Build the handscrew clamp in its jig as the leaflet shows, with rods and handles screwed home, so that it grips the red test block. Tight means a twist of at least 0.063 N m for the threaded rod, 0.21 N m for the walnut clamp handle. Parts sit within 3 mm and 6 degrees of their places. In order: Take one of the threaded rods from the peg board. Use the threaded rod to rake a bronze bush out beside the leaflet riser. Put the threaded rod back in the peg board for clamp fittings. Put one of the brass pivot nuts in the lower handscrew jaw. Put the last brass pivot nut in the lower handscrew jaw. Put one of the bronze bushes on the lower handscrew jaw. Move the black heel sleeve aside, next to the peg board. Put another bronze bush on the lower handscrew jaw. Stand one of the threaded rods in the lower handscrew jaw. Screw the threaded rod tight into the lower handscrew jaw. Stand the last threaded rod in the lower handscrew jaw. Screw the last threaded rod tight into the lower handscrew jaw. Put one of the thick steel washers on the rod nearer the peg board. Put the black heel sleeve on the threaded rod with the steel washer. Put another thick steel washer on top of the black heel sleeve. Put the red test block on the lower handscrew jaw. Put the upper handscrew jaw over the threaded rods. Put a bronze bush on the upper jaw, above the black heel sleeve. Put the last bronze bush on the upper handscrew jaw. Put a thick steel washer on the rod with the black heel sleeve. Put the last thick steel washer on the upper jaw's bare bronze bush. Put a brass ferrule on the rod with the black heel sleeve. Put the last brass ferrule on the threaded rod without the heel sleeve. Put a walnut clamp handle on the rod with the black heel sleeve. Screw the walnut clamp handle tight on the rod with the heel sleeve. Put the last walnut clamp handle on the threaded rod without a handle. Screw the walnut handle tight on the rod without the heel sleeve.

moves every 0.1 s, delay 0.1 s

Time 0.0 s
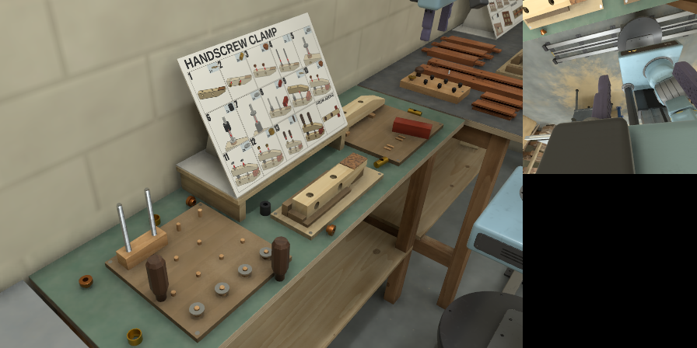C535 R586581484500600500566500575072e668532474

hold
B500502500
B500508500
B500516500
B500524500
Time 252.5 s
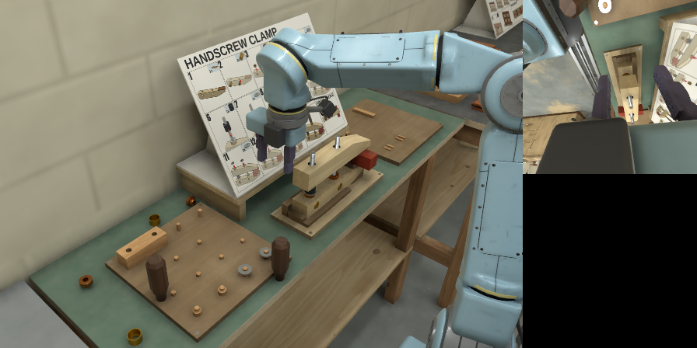C535 R515620426500600500425500566050e590568393

hold
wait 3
R499500500500501500500
R498501501500502500500
R497501501500503500500
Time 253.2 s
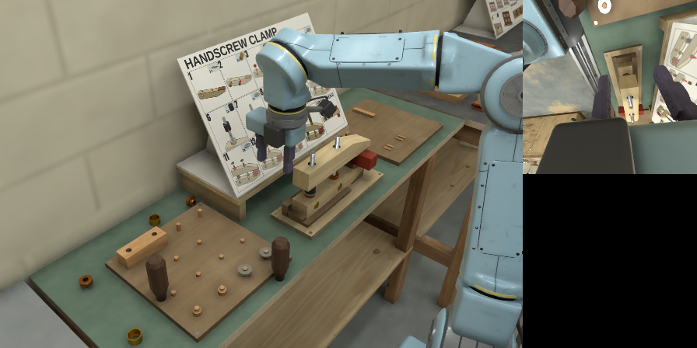C535 R515621425500600500425500567050e590568393

R496501501500504500500
R495501501500504500500
R495502502499505500500
R494502502499506500500
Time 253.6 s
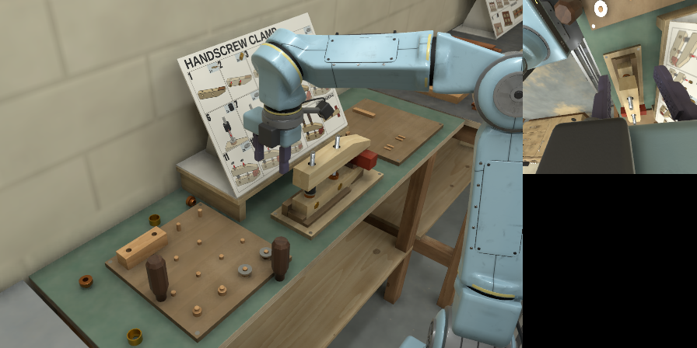C535 R513621426500600499429501571050e588568394

R493502502500507500500
R492503501500507499500e491500500
R492503501500508499500e490500500
R490503502500509500500e490501502
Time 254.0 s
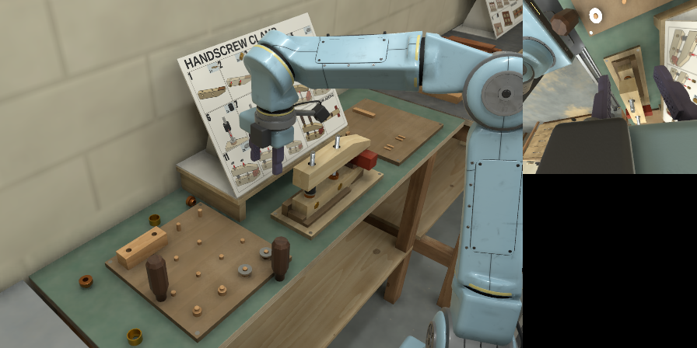C535 R509623427501600498439502579050e584569396

R490503502500509500500e490502503
R489503501500509499500e489502502
R489503501500510499500e488501501
R489504501501511499500e488501501
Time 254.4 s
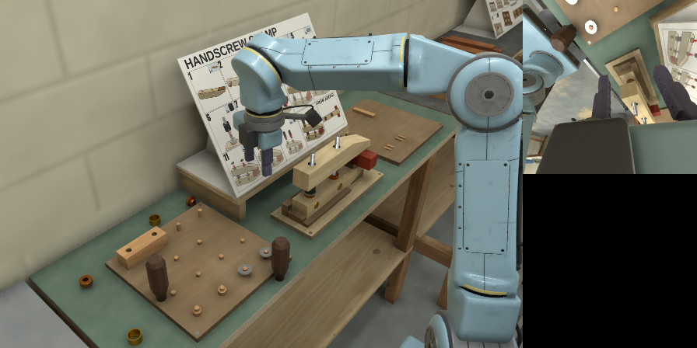C535 R505624427502600498449503586050e580569397

R488504501501511499500e487501501
R487503500501511499500e486502500
R487504500501512499500e486502499
R487504500502512499500e486501498
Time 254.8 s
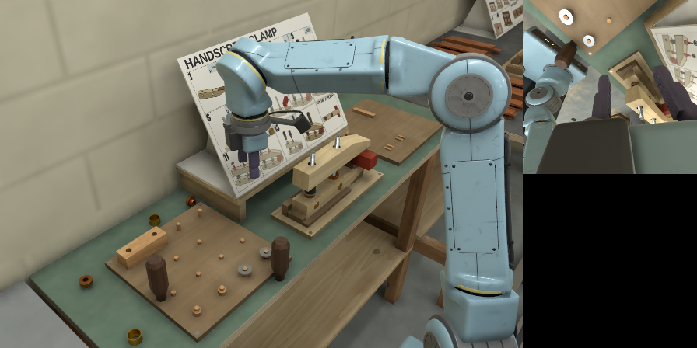C535 R500626428503600499465503594050e574570397

R486503499502512499500e486501497
R486503498502512499500e485502497
R486503498502512500500e485502496
R486502498503512500500e485501495
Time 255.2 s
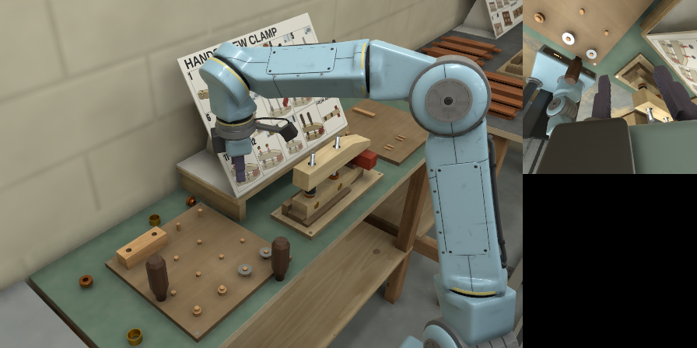C535 R493627427505600501483500599050e568571396

R486502497503512499500e485501494
R486502497503513500500e485502493
R486501496504513500500e486502493
R487500496504512500500e486502492
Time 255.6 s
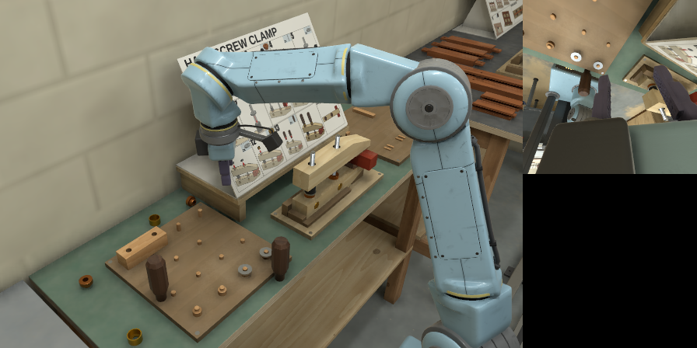C535 R487628426506600504503496600050e561572394

R486500495504511500500e486501491
R487499495504511501500e487501491
R487499495504511501500e488501490
R488499495504511501500e489501490
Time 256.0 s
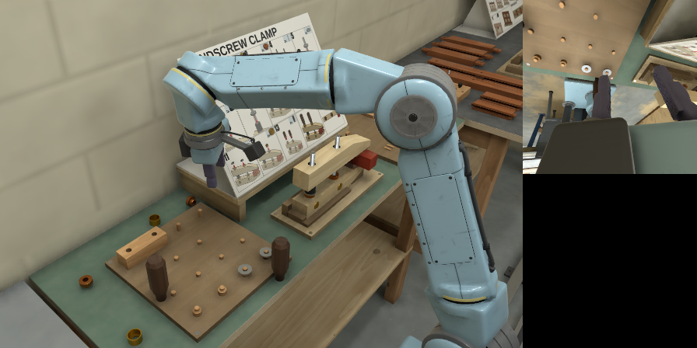C535 R481628424507599509520490597050e555572390

R488497494504510501500e490501490
R489496493504510502500e491501490
R490497493504509502500e492501490
R490497494504509502500e492501490
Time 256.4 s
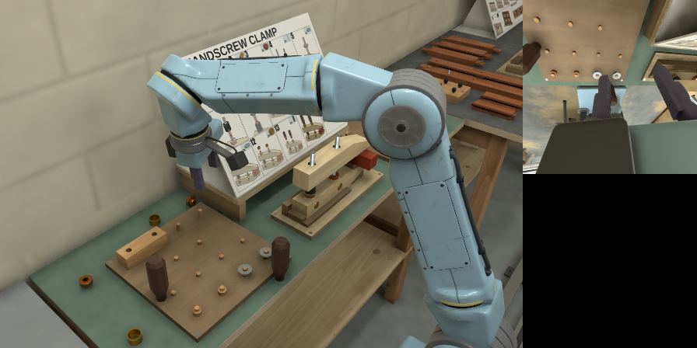C535 R476627421506599514536484592050e550573386

R491496494504509502500e492501490
R492496494504508502500e494501490
R493496494503506502500e495500491
R493496495503506502500e495500492
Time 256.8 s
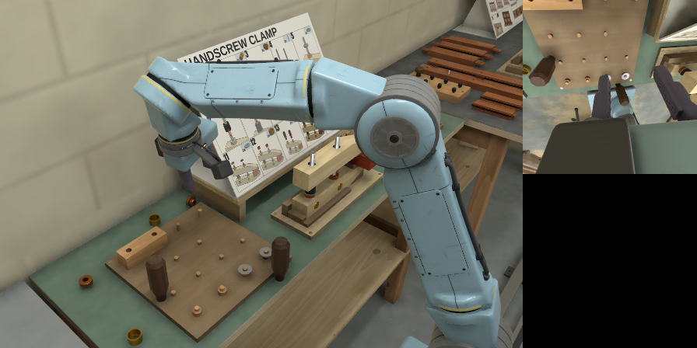C535 R472625418506598519547480586050e547573382

R493497495503506502500e495500492
R494497495503505502500e496501493
R495497495502504502500e497501494
R496497496502504501500e497500495
